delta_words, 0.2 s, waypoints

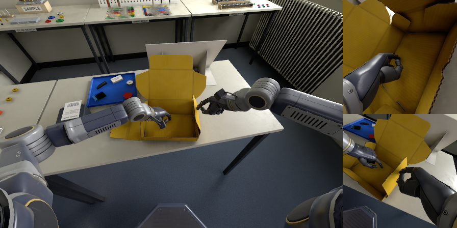R 143 475 353, -31 93 -19, -21 13 97, 0, tips 33 79 95, 29 110 121, 5 40 64, -10 38 59, -22 37 55. L -56 599 401, -3 100 -4, -59 -5 -81, 0, tips 33 -78 94, 29 -110 121, 5 -40 64, -10 -38 58, -22 -37 54. Base. Head 0 52. Camera 1463, 0 78 62, 100 0 0

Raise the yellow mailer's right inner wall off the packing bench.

R down 1 away 1 tipleft 1t500499500i501499500m500500500r500500500l500500500 L left 2 down 7 tipnear 2 tipleft 2t500499500i500502501m500500500r500500500l500500500 B501501500 E501499
